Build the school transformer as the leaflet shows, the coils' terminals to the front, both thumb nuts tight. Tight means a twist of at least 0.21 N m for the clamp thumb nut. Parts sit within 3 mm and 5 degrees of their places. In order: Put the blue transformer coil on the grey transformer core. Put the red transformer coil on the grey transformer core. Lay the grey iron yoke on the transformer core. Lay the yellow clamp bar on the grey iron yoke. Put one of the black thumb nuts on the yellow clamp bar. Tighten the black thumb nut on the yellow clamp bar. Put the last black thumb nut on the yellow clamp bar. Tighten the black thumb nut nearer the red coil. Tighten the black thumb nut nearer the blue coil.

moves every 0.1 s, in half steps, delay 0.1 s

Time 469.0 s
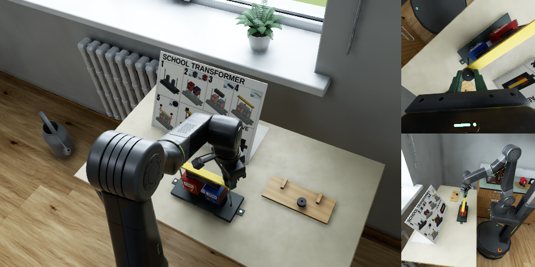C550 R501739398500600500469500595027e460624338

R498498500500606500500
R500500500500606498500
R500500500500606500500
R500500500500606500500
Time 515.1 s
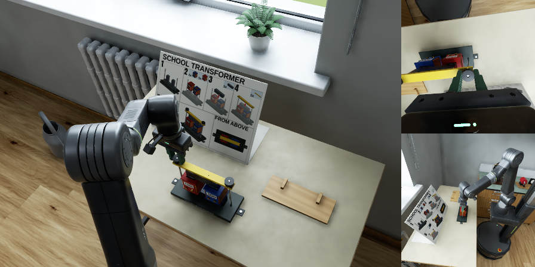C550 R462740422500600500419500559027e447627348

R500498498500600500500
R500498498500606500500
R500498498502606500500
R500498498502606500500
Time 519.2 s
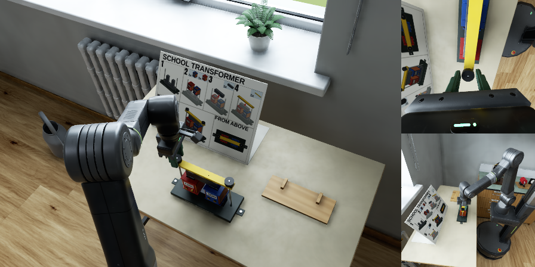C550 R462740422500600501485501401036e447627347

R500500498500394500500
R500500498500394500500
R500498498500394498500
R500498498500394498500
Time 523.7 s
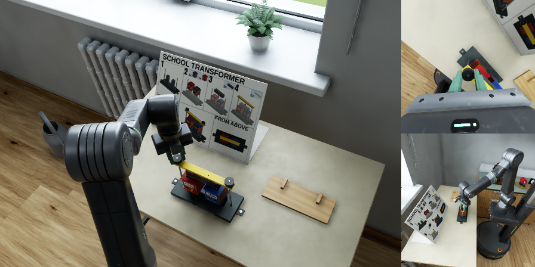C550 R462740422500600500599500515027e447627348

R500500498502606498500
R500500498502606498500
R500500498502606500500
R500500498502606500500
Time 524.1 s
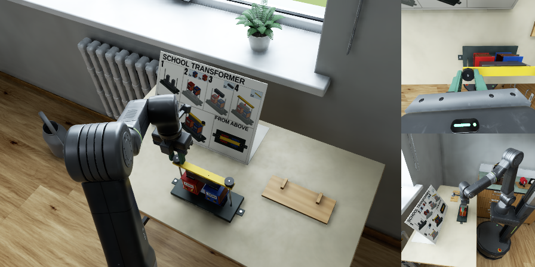C550 R462740422500600500579500439027e447627348

R500500498502608500500
R500500498502608500500
R500500498502606500500
R500500498502606498500
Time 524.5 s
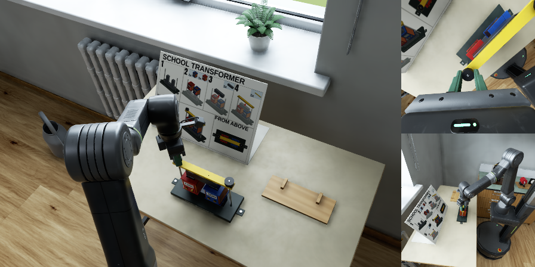C550 R462740422500600500509500400027e447627348

R500500498502606498500
R500500498502606500500
R500500498502606500500
R500500498502600498500
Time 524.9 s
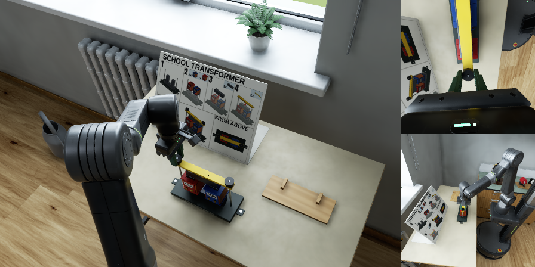C550 R462740422500600500442500418027e447627348

R500500498502590498500
R500500498502564498500
R500500498502530498500
hold
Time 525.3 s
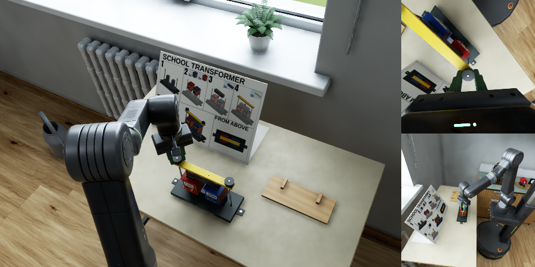C550 R462740422500600500404500472027e447627348

hold
R500500498500500498514
R500500498500500498509
hold
hold
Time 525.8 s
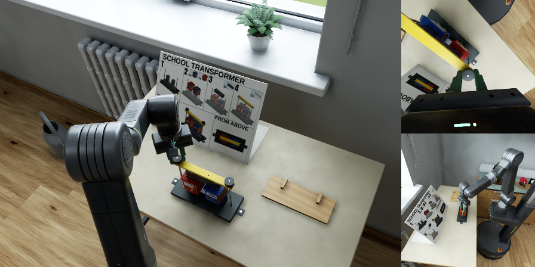C550 R462740422500600500403500474040e447627348

hold
hold
R502498498500494500500
R500498498500466500500
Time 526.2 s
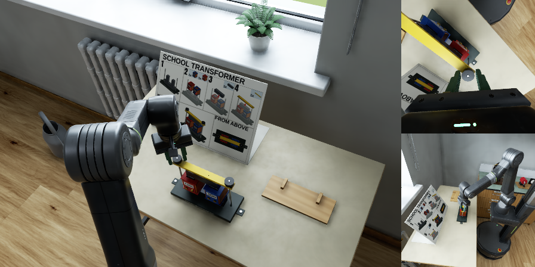C550 R462740422501600500404501472036e447627348

R500498498500434500500
R500498498500410500500
R500498498500398500500
R500500498500396500500
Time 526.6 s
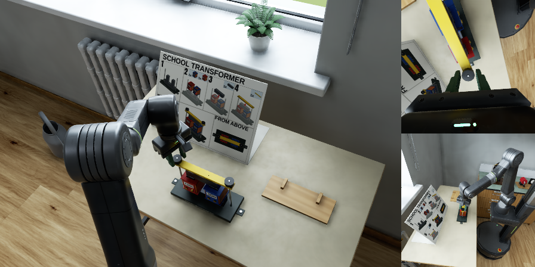C550 R462740422501600500431501427036e447627348

R500500498500394500500
R501498496500394500500
R501498496500394500500
R500498498498394500500
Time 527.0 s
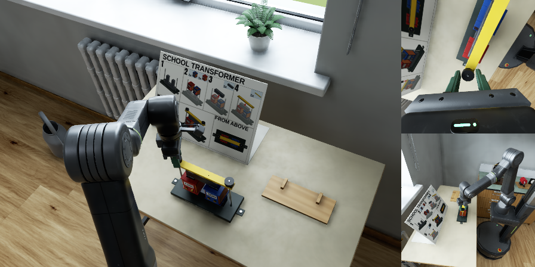C550 R462740422500600501516501401036e447627347

R500500498498394500500
R500500498500394500500
R500498498500394500500
R500498498500394500500
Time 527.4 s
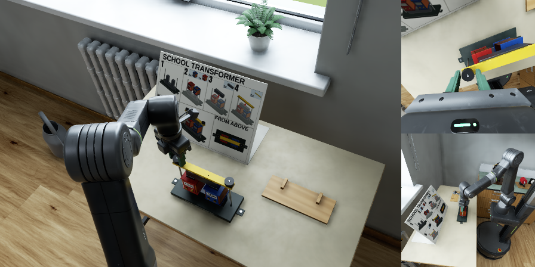C550 R462740422500600500582500443036e447627348

R500500498500394500500
R500500498500394500500
R500498498500394498500
R500498498500394498500
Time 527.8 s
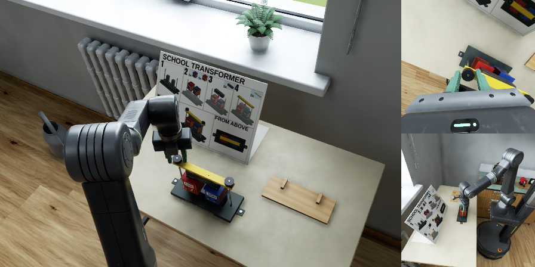C550 R462740422500600501599500511036e447627348

R500498498498394500500
R500498498498394500500
R500500498500394500500
R500500498500392500500
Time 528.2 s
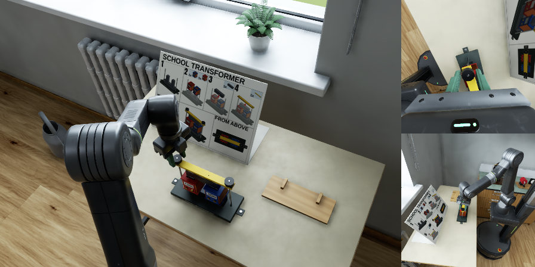C550 R462740422500600500560500580036e447627348

R500498498500392500500
R500498498500394500500
R500498498500394500500
R500498498500394500500
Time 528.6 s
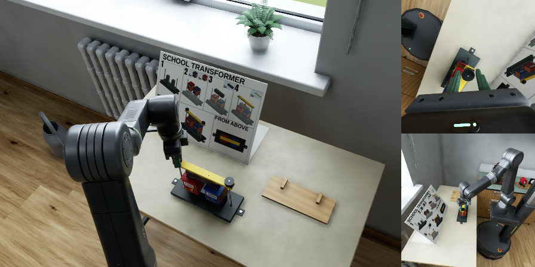C550 R462740422500600500473500596036e447627348

R500498498500396500500
R500500498500406500500
R500500498500420500500
R500498498502454500500
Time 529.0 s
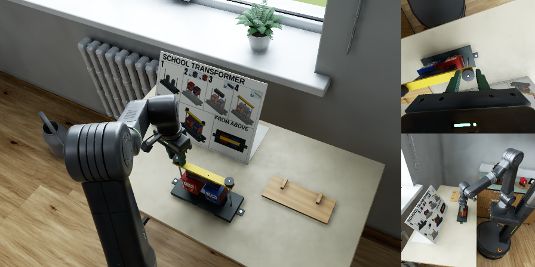C550 R462740422500600500420500561036e447627348

R500498498502486500500
R501498496500498500500
R500500498500500500464
hold
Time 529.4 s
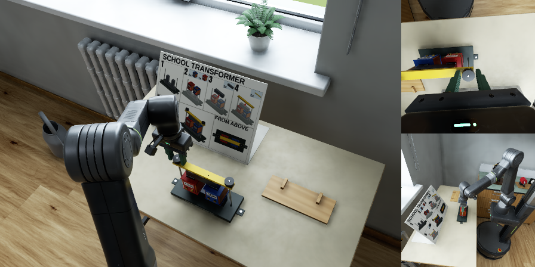C550 R462740422500600501413500549036e447627348

hold
hold
hold
hold
R500498498500506500500
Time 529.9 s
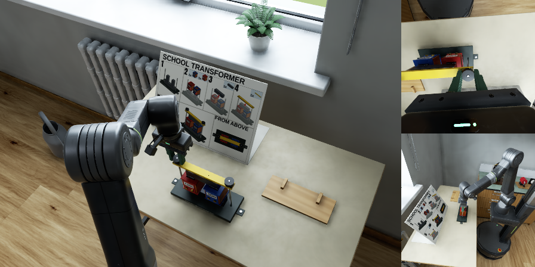C550 R462740422500600501413500549027e447627348

R500498498500534500500
R500498498500568500500
R500498498500590500500
R500498498500602500500
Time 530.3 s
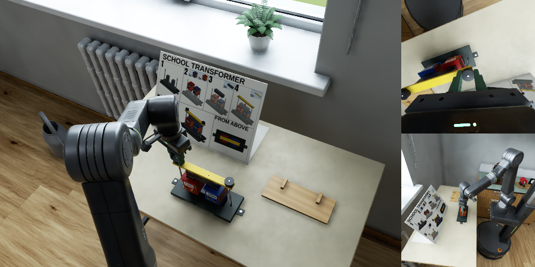C550 R462740422500600501443500582027e447627348

R500498498500608500500
R500498498502610500500
R500498498502608500500
R500498498502608500500
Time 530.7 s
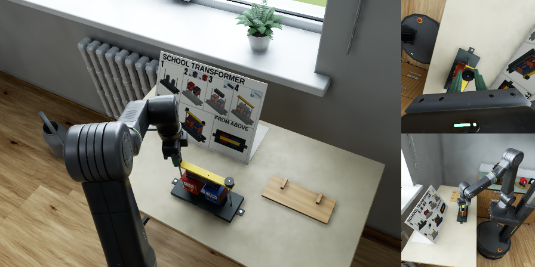C550 R462740422501600500522500597027e447627348

R500498498502610500500
R500498498502610500500
R500498498502608500500
R500498498502608500500
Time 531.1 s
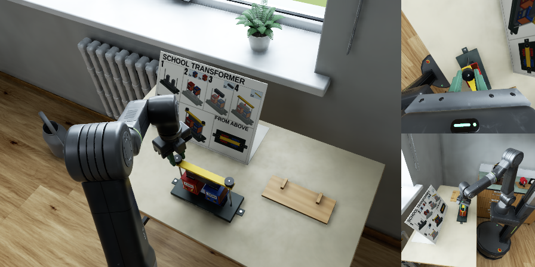C550 R462740422500600500587500549027e447627348

R500498498502608500500
R500498498502608500500
R500498498502610498500
R500498498502610498500
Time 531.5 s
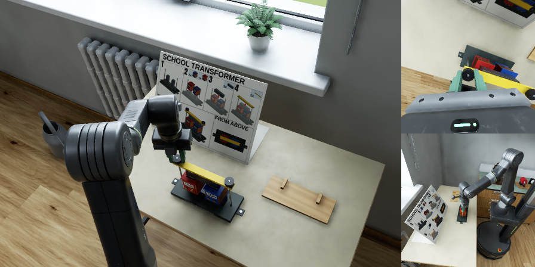C550 R462740422500600500595500468027e447627348

R500498498502608498500
R502498498502608498500
R502498498502610498500
R502498498502610498500
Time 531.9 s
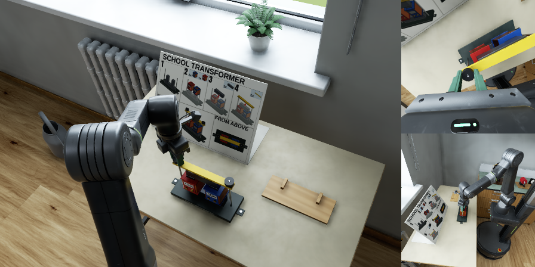C550 R462740422500600500541500409027e447627348

R500498498502608498500
R500498498502608498500
R500498498502598500500
R500498498502582500500
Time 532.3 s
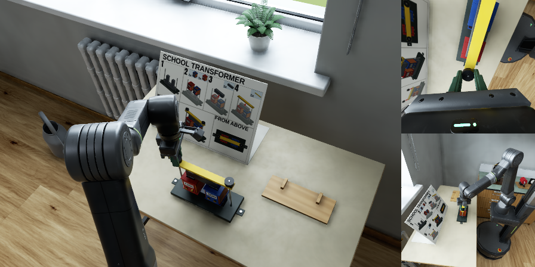C550 R462740422500600500472500404027e447627348

R500498498502550500500
R500498498502520498500
hold
R500498498500504500500
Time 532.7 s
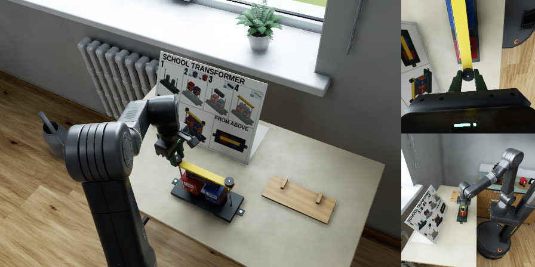C550 R462740422500600500446501416027e447627348

hold
hold
R500498498500502500515
R500498498500502500509
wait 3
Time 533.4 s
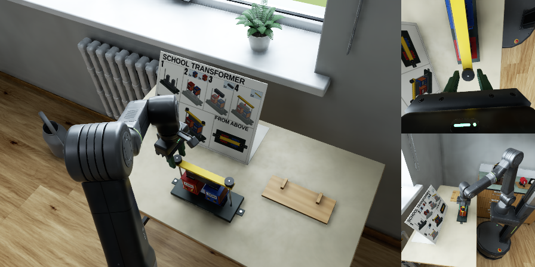C550 R462740422500600500445500417037e447627348

hold
R503496497
R505478495
R512462490500500500505
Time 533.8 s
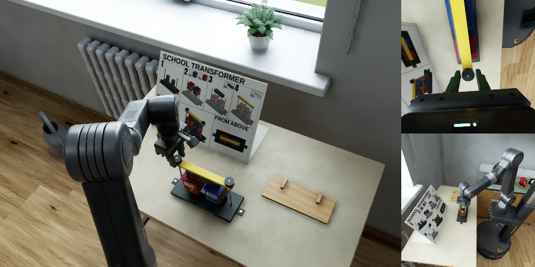C550 R462740422500600500444500417036e447627348

R536462475500498500500
R562470462502494500500
R578482452500492500500
R587490447500490500500
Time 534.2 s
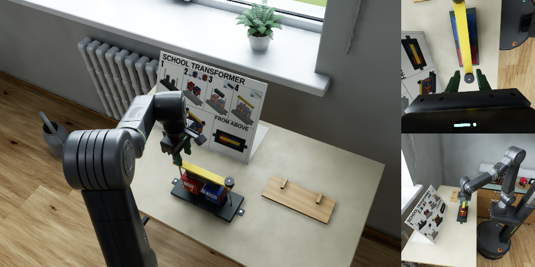C550 R472732416500600501447501415041e451624339

R590494446500490500500
R590494444500490500500
R585494447498490500500
R578496452498490498500
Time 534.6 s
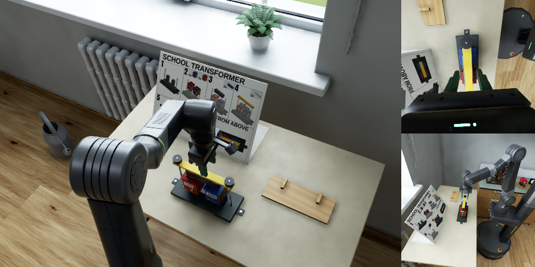C550 R491731404499600501454501411041e456623333

R554508467
R529518482500496500500
R510514494
hold
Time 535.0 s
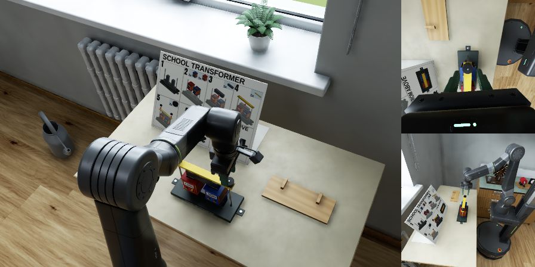C550 R501732398499600501457500410041e459623333

hold
hold
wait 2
R498500500
hold
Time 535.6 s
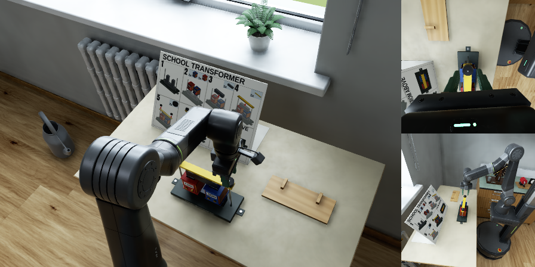C550 R501733398499600501458500409041e459623334

hold
hold
R500514500
R500530500498500498500
R498532500
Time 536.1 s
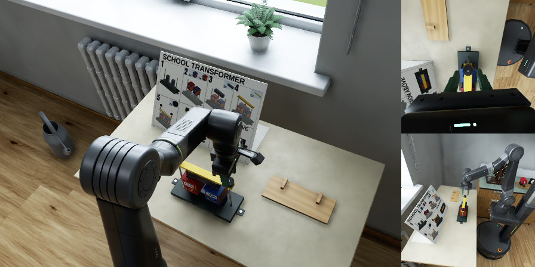C550 R501734398500600501458500409041e459623334

R498522498
R500510498
R500502498
hold
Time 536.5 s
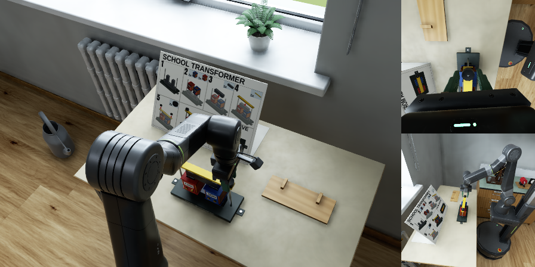C550 R501740398501600500458500409041e460624338

R498498498500500500460
hold
hold
hold
hold
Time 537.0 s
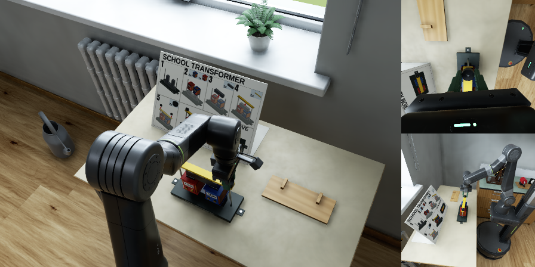C550 R501740398501600500458500409027e460624338

hold
R500500498500504500500
R500500498500520500500
R500500498500540500500
R500500498500552500500
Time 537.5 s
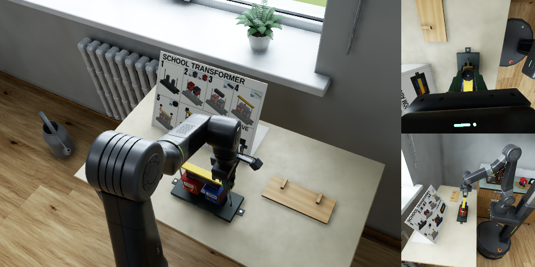C550 R501740398500600500449500414027e460624338

R500500498500560500500
R500500498500562500500
R500500498500562500500
R500500498500558500500
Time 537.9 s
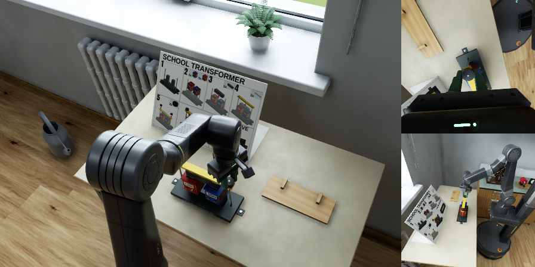C550 R501740398500600500417500444027e460624338

R500500498500548500500
R500500498500530500500
hold
hold
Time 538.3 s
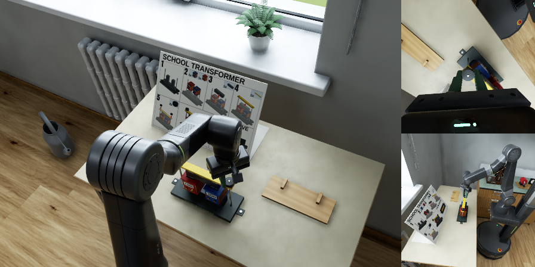C550 R501740398500600500406500467027e460624338

R500500498500504498515
R500500498500504498509
hold
hold
hold
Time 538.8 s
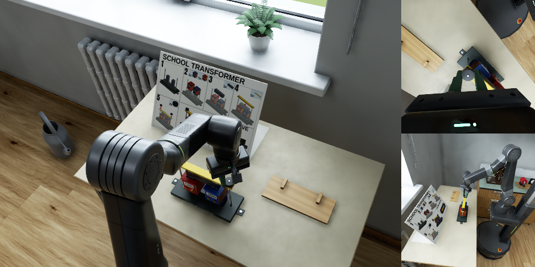C550 R501740398500600500405500468036e460624338

hold
R498494500
R497478495
R498460491500498500534
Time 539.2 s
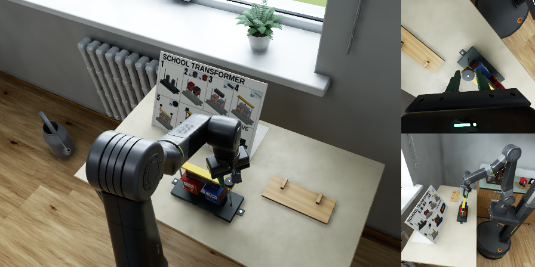C550 R501739398501600499405500469036e460624336

R496456483498492500500
R493462474495482497500
R491468465491474494500
R490472461488470491500
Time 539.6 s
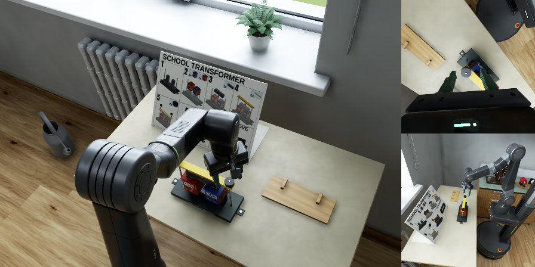C550 R500731395502600498407501463068e457622331

R490476461488468491500
R491476459488466491500
R491476457487468493500
R491478459489468494500
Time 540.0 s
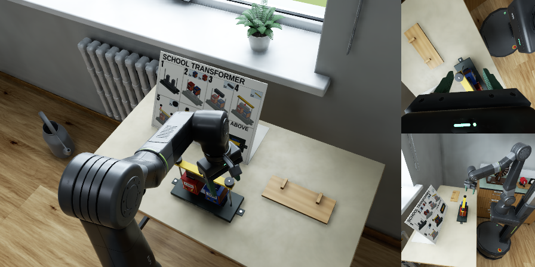C550 R498725385511599489421502439070e452620321

R492478463489470494500
R493480466489474494500
R494486472493482494500
R496490483497488497500
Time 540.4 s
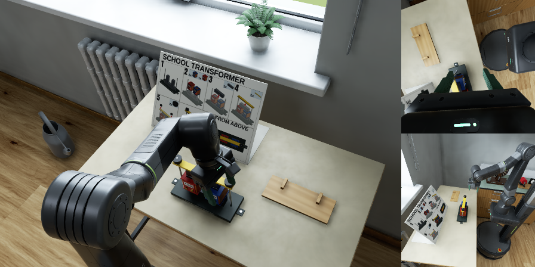C550 R496721378518597485435500424070e450619315

R498494491
hold
hold
hold
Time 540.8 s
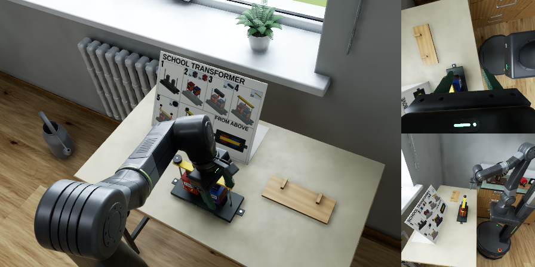C550 R496719376520597485439500421070e449619312

hold
hold
hold
hold
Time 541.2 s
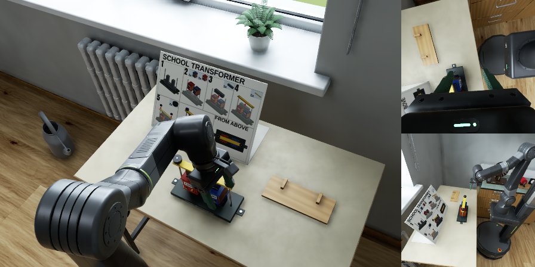C550 R496719376520597485439500421070e449619312

hold
hold
hold
hold
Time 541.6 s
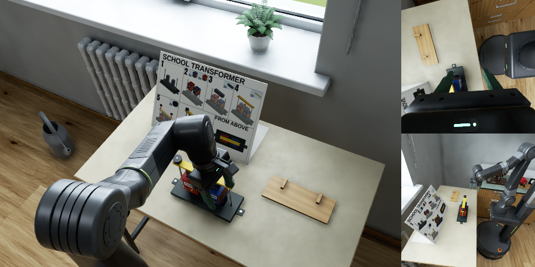C550 R496719376520597485439500421070e449619312

done
